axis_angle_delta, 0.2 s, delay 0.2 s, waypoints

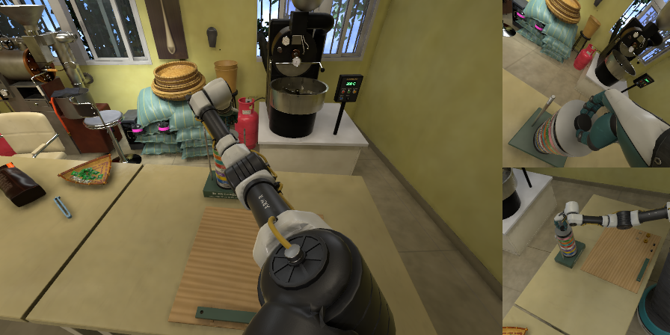R 490 -707 320, 0 0 -100, 39 -92 0, 28, tips 15 25 124, 24 68 125, 6 68 125, -10 42 56, -22 42 51. Base. Head -62 38. Camera 33 -83 748, 37 -69 -63, -88 -47 0

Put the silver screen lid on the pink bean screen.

position: -0.2 0.1 0.0; rotation: -0.99 -0.11 -0.06 0.4; gripper: 1.4; thumb: 0.2 2.2 -0.7; index: -0.1 -1.0 -0.3; middle: 0.0 -1.0 -0.3; ring: 0.0 -0.1 0.1; little: 0.1 -0.1 0.1
base: 0.0 0.0 0.0
head: 0.1 -0.1
